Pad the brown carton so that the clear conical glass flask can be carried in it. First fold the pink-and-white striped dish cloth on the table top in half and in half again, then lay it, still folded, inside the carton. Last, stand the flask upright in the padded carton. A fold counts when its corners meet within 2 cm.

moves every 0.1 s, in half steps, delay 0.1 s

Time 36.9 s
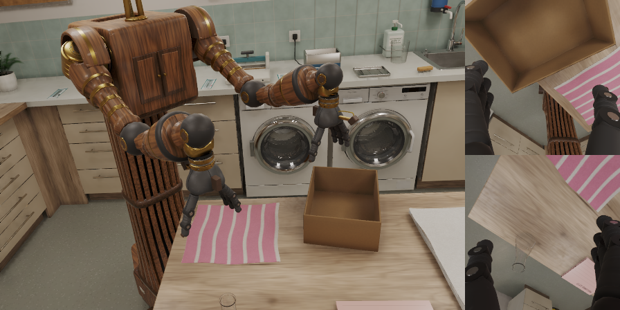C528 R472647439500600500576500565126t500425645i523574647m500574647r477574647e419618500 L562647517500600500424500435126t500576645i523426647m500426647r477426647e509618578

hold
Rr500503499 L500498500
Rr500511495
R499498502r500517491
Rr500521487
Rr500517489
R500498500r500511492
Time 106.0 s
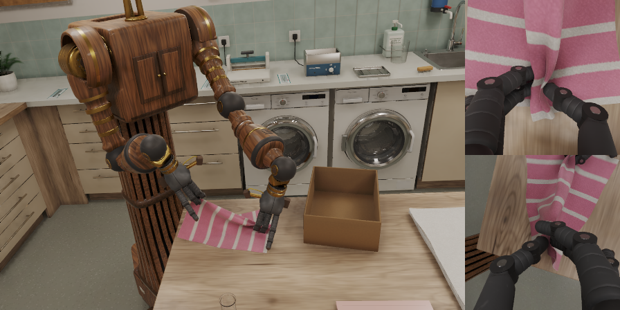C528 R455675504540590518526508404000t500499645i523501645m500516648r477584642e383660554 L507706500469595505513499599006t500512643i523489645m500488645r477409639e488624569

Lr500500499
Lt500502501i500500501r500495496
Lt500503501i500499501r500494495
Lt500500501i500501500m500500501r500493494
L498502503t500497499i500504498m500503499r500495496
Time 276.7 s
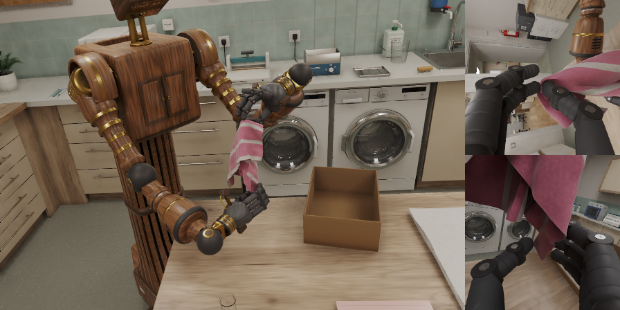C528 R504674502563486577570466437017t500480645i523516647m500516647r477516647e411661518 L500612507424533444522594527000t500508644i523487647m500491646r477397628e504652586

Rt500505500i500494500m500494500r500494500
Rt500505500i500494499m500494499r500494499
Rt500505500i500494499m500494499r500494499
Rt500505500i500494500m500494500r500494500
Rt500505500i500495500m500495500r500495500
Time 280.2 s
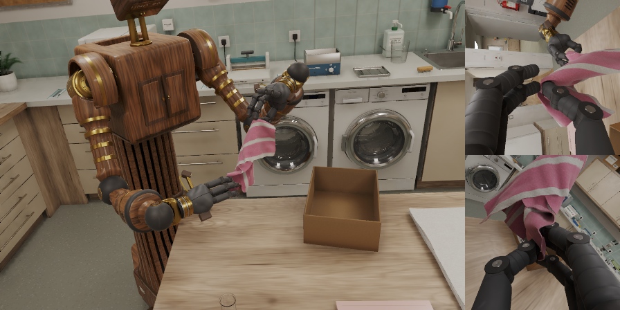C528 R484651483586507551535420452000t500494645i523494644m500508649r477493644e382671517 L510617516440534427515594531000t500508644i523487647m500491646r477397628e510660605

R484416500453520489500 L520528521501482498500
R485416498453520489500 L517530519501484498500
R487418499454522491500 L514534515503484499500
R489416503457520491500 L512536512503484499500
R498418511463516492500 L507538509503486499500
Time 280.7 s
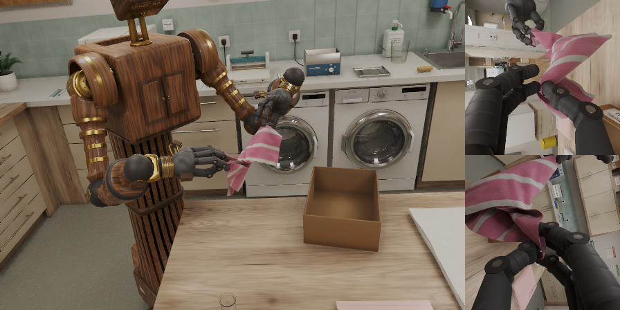C528 R481631483594517529523404484000t500494645i523494644m500508649r477493644e376670515 L515625520452536420511593535000t500508644i523487647m500491646r477397628e510664617

R508420518468512495500 L503538506503486499500
R517424526473508498500 L501538503503488499500
R522426529478506498500 L498538499504490498500
R522428529480506498500 L497532498503490499500
R520432528480506498500 L495524497503492499500
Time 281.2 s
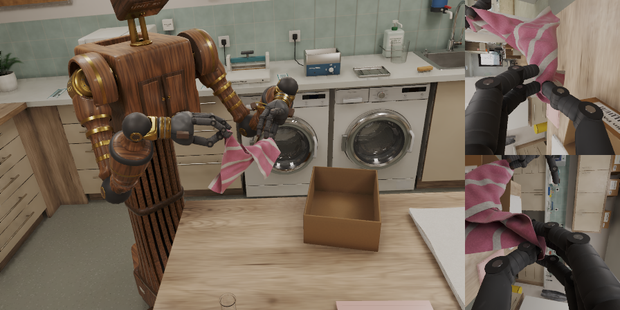C528 R485609488597520515519402509000t500494645i523494644m500508649r477493644e389668514 L515636521462539416508592539000t500508644i523487647m500491646r477397628e504669624

R518446525484504500500 L495518497503496499500
R513460517490502501500 L497512498503498499500
R506478510496502500500
R501494503
hold
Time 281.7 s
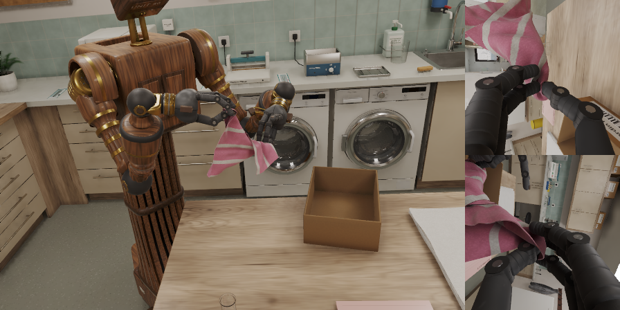C528 R488598493597521510519404519000t500494645i523494644m500508649r477493644e407663517 L515640520465540415507591541000t500508644i523487647m500491646r477397628e499672624

hold
hold
hold
hold
hold
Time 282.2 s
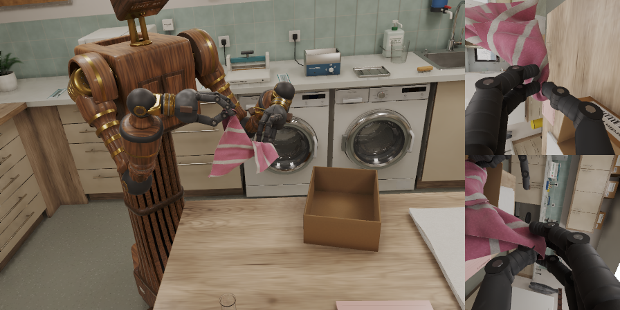C528 R488598493597521510519404519000t500494645i523494644m500508649r477493644e406663517 L515639520465540415507591541000t500508644i523487647m500491646r477397628e499672624

hold
hold
hold
Lt500499500i500498501m500504498r500501501
Lt500514506i500485505m500489504r500507506
Lt500537508i500466505m500465507r500517513
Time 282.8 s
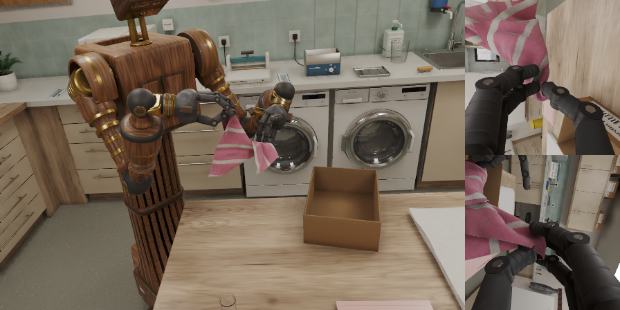C528 R488598493597521510519404519000t500494645i523494644m500508649r477493644e406663517 L515639520465540415507591541001t500509644i523486647m500490646r477397629e499672624

Lt500558503i500455503m500443503r500525516
Lt500556496i500460497m500448497r500523513
Lt500540493i500468494m500465493
Lt500522493m500484495
Li500490497
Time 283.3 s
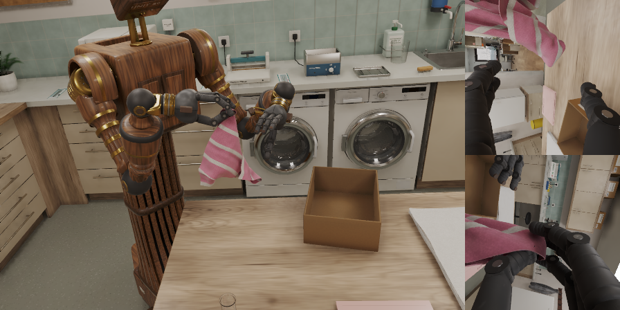C528 R488598493597521510519404519000t500494645i523494644m500508649r477493644e406663517 L515639520465540415507591541116t500566648i523436650m500432649r477423646e499672624

Lt500504498
Lt500500499i500501499m500501499r500502500
L500498507t500491500i500510500m500510500r500511501
L503498515t500488500i500511500m500512500r500512500
L506498525499496506500t500489500i500511500m500511500r500511500
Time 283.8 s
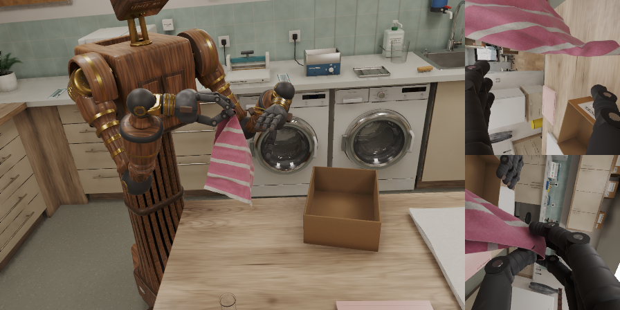C528 R488598493597521510519404519000t500494645i523494644m500508649r477493644e406663517 L515639521465540415507591541120t500570645i523433647m500433647r477432647e501671627

L511498532499492513500t500492499i500510499m500511499r500510499
L515500534500490523500t500493500i500511500m500511500r500511500
L517504533501484533500t500494500i500511500m500511500r500511500
L519508535501480538500t500494500i500512500m500512500r500512500
L520508537501480542500t500493500i500511500m500512500r500511500
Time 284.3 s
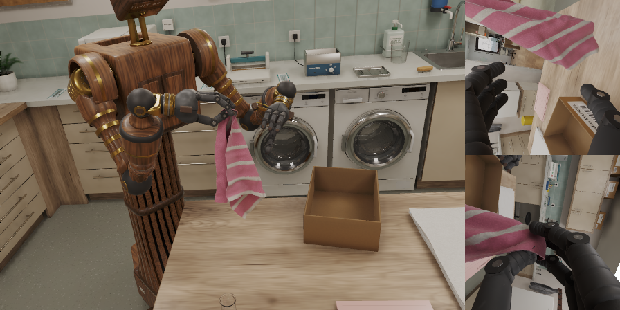C528 R488598493597521510519404519000t500494645i523494644m500508649r477493644e406663517 L519640530467534412483590541091t500558646i523449647m500450647r477449647e507667647

L521508540501478545500t500492500i500511500m500512500r500511500
L521508540500478544500t500491499i500512500m500512500r500512500
L518510536500478544500t500490499i500505500m500505500r500505500
L515514530503480546500t500490500i500505500m500505500r500505500
L510520522505484547500t500490500i500504500r500504500
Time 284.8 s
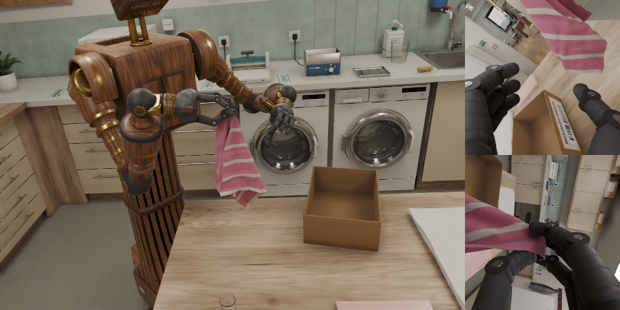C528 R488598493597521510518404519000t500494645i523494644m500508649r477493644e406663517 L525642540474522406439572534065t500547645i523463647m500464647r477463647e511656672

L504526516505488547500t500489500
L502530513505490547500t500495499i500504499m500504499r500504499
L501530510506492545500t500499500i500501500m500501500r500501500
L499528509505494542500t500497500i500502500m500502500r500502500
L499524509505494535500t500487498i500506499m500506499r500506499
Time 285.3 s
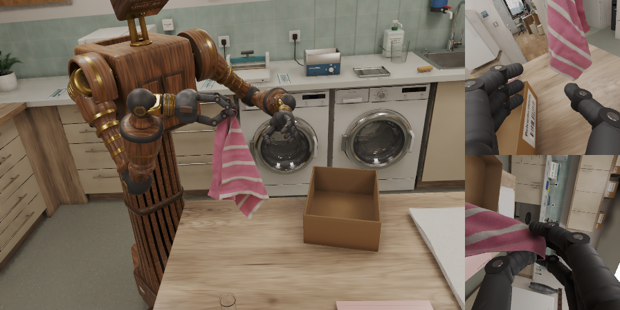C528 R488598493597521510519404519000t500494645i523494644m500508649r477493644e406663517 L526649544475517405413539529052t500538645i523468646m500468646r477468646e508655677

L500518504504494525500t500497500i500499500m500499500r500499500
L498512503503496518500r500498500
L499504502501498510500t500503501
L502500501501500503500
hold
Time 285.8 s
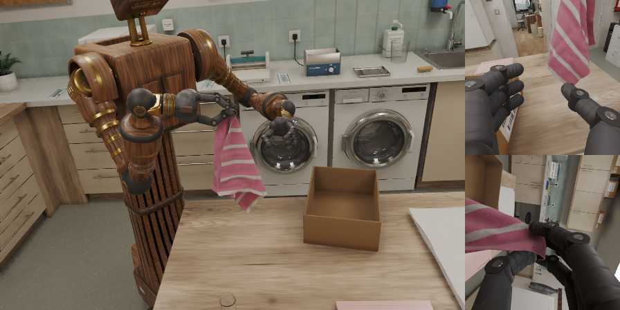C528 R488598493597521510519404519000t500494645i523494644m500508649r477493644e406663517 L526653545476514404405517526049t500534645i523467647m500468646r477468646e505656679

hold
hold
hold
hold
hold
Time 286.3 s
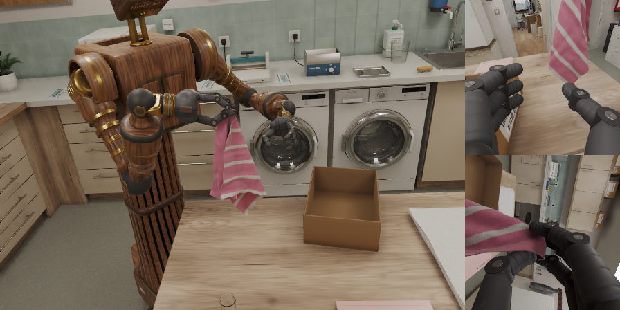C528 R488598493597521510519404519000t500494645i523494644m500508649r477493644e406663517 L526653545476514404405517527049t500535645i523467647m500467646r477467646e505656679

hold
hold
hold
R511490481500506507500 L502498485496498502500t500496500i500504500m500504500r500504500
R525482461504514514500 L506498471494498506500t500496499i500502500m500502500r500502500
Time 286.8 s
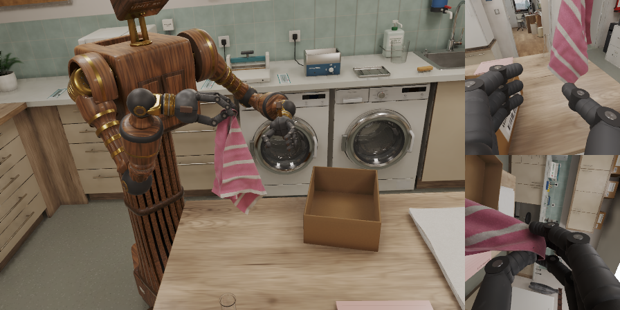C528 R488598493597521510519404519000t500494645i523494644m500508649r477493644e406663517 L526653545476514404405517527049t500535645i523467647m500467646r477467646e505656679

R539476446507520520500 L508500463494498506500t500485497i500507499m500507499r500507499
R547474437507524523500 L509500461494496506500t500496499i500502500m500502500r500502500
R549470433508528526500 L510498464494496506500t500487497i500508499m500508499r500507499
R549470433510532527500 L509496466494496506500t500504502i500500501m500500501r500500501
R547472440513534529500 L507496465494496506500
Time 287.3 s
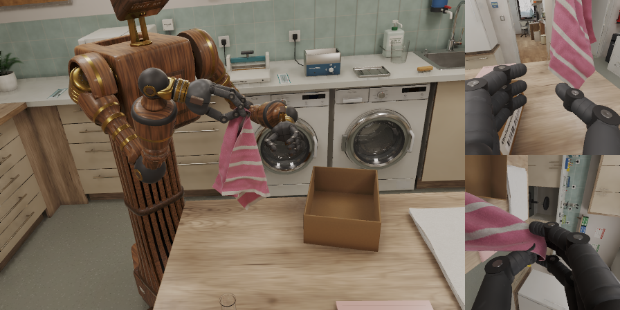C528 R500592475591541491542409505000t500494645i523494644m500508649r477493644e427642511 L529653535478507403403513523031t500523643i523474646m500474646r477474646e498669662

R547478449517538531500 L507498465494498506500t500507502
R546484457519542530500 L510498464492498505500i500499500r500499500
R545488466522542529500 L510498464492496505500
R543488470522542529500 L507498465494496506500
R539488470520542528500t500512494 L507498465494496506500
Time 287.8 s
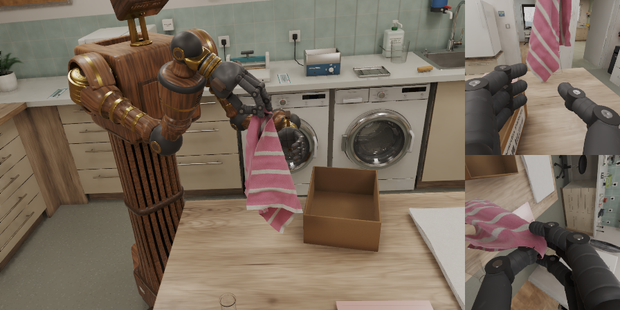C528 R512588463571566474560425474000t500494645i523494644m500509649r477493644e439623511 L531652525480500402402509519039t500529645i523472647m500473647r477472647e494674650

R531492479522542525500 L508496463494496506500
R523494488523542523500 L508498463494496506500
R516494496525542521500 L509498466494496506500
R512496500524540519500 L508498467494496506500
R508496502520534517500 L507498469495498504500
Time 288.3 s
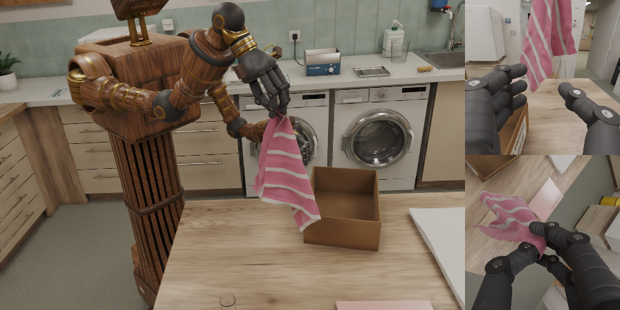C528 R519587458537588470556453432000t500494644i523494644m500509650r477493644e445591511 L534652514485492402401504515039t500530645i523472647m500472647r477472647e490677635

R506496501516526512500 L506498471495498504500
R507498500513522510500 L506498471495496504500
R504498500509518508500 L506498474495496504500
R499498502507510504500 L506496478496498502500
R499500502503504502500
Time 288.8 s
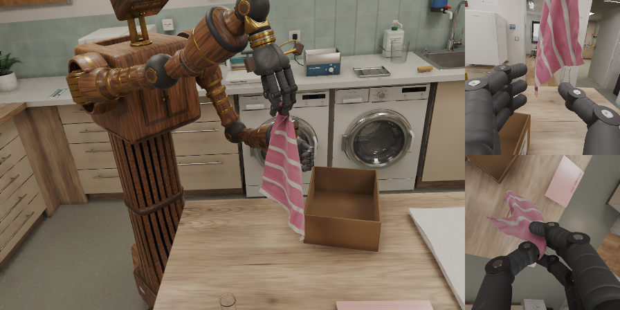C528 R521586458521595476543469415000t500494644i523494644m500509650r477493644e443569512 L536651506487487402401501513039t500530645i523472647m500472647r477472647e488677626

hold
hold
hold
hold
hold
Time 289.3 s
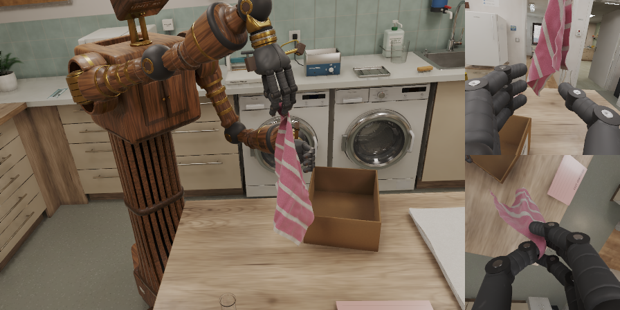C528 R521587458520595476542470414000t500494644i523494644m500509650r477493644e443567513 L536651505487486402401500513039t500530645i523472647m500472647r477472647e488677626

hold
hold
hold
hold
hold
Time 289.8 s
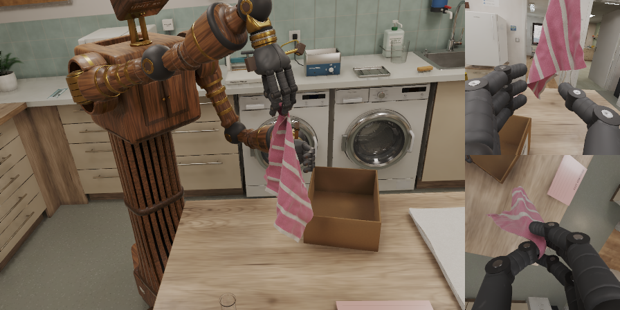C528 R521587458520595476542470414000t500494644i523494644m500509650r477493644e443567513 L536651505488487402401500513039t500530645i523472647m500472647r477472647e488677626

hold
hold
hold
hold
hold
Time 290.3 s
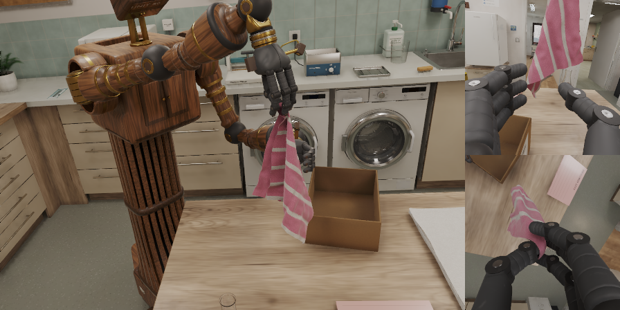C528 R521587458520595476542470414000t500494644i523494644m500509650r477493644e443567513 L536651505488487402401500513039t500530645i523472647m500472647r477472647e488677626

hold
hold
hold
hold
hold
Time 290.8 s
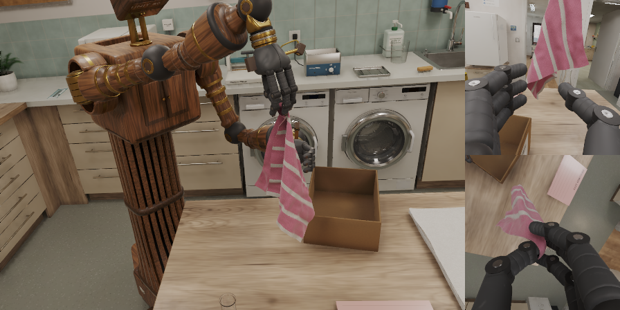C528 R521587458520595476542470414000t500494644i523494644m500509650r477493644e443567513 L536651505488487402401500513039t500530645i523472647m500472647r477472647e488677626

hold
hold
hold
hold
hold
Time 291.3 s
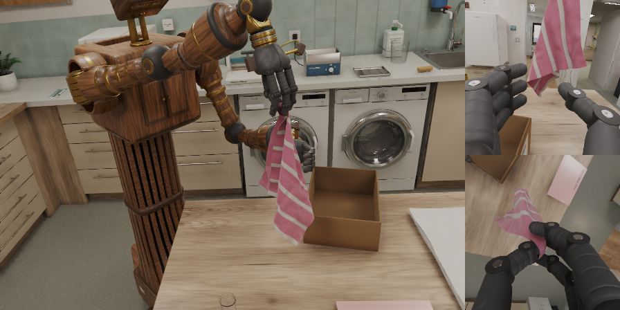C528 R521587458520595476542470414000t500494644i523494644m500509650r477493644e443567513 L536651505488487402401500513039t500530645i523472647m500472647r477472647e488677626

hold
hold
hold
hold
hold
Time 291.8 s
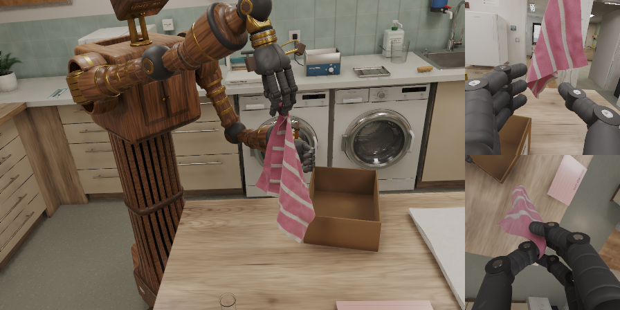C528 R521587458520595476542470414000t500494644i523494644m500509650r477493644e443567513 L536651505488487402401500513039t500530645i523472647m500472647r477472647e488677626

hold
hold
hold
hold
hold
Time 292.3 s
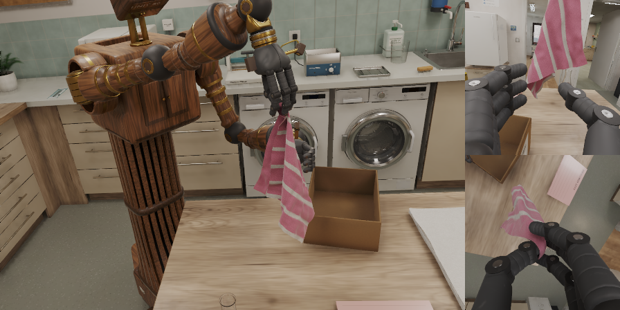C528 R521587458520595476542470414000t500494644i523494644m500509650r477493644e443567513 L536651505488487402401500513039t500530645i523472647m500472647r477472647e488677626

hold
hold
hold
hold
hold
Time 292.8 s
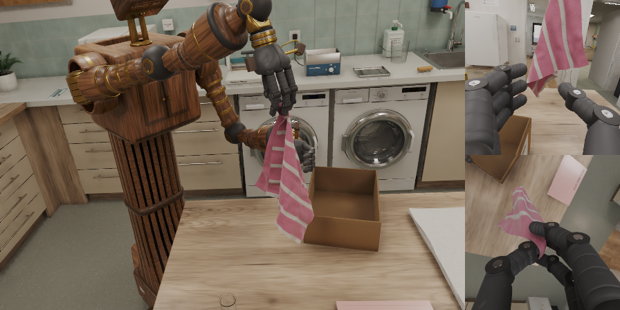C528 R521587458520595476542470414000t500494644i523494644m500509650r477493644e443567513 L536651505488487402401500513039t500530645i523472647m500472647r477472647e488677626

hold
hold
hold
hold
hold
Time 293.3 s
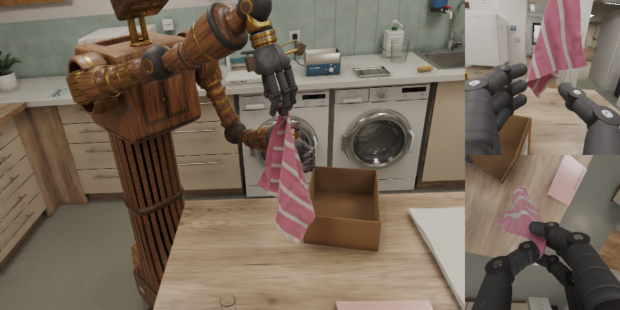C528 R521587458520595476542470414000t500494644i523494644m500509650r477493644e443567513 L536651505488487402401500513039t500530645i523472647m500472647r477472647e488677626

hold
hold
hold
hold
hold
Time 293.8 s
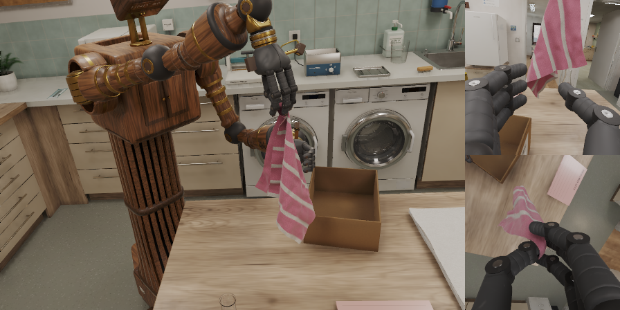C528 R521587458520595476542470414000t500494644i523494644m500509650r477493644e443567513 L536651505488487402401500513039t500530645i523472647m500472647r477472647e488677626

hold
hold
hold
hold
hold
